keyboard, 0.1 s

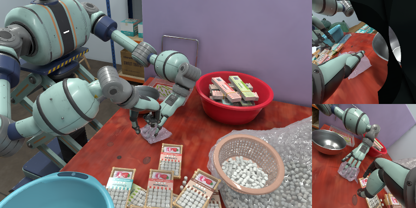R -34 467 576, 0 100 -1, 82 0 57, 23, tips 15 20 125, 15 73 125, 7 44 75, -10 40 66. L 36 572 719, 2 100 9, 72 -8 69, 28, tips 55 -104 75, 26 -144 97, 4 -149 107, -18 -145 97. Camera 575, 0 55 83, 100 0 0

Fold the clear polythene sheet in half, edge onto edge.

L> d5 w4 x1 middle 0 -4 -4
